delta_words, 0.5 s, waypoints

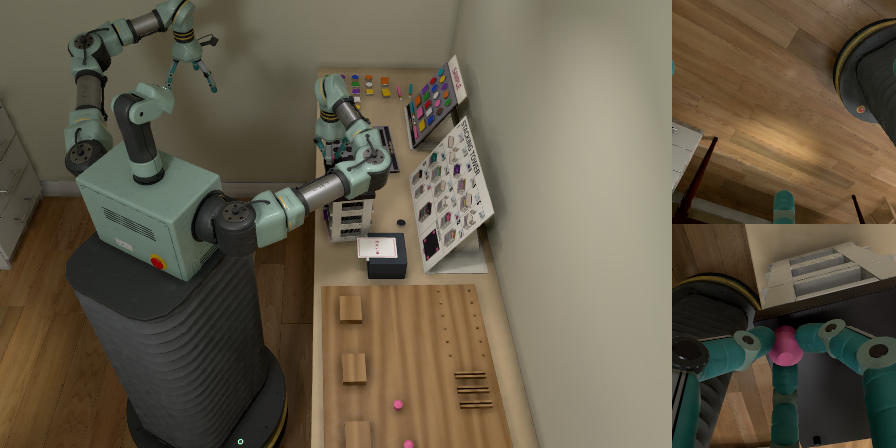R 9 1170 1340, 1 100 1, 80 0 -60, 15, tips 0 -15 145, 15 8 145, -12 8 145. L -431 1083 1593, 0 100 0, 88 0 -48, 142, tips 0 82 147, 71 -41 147, -71 -41 147. Base. Camera 1391, 2 74 67, 100 -2 0

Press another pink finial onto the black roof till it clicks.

R right 1 up 5 near 1 tipnear 1 open 6t501525484i467480474m530483476 L right 1 away 1 tipaway 0 B500500500
